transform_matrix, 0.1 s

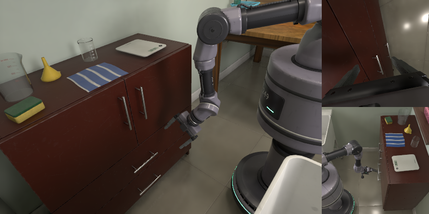R 506 -130 208, 56 -21 -80, -54 64 -55, 110. Camera 539 606 926, 2 -81 -59, -100 4 -8
matrix: -0.626 -0.538 0.564 0.506 -0.738 0.643 -0.206 -0.130 -0.251 -0.545 -0.800 0.208; gripper: 0.110

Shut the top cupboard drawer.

done
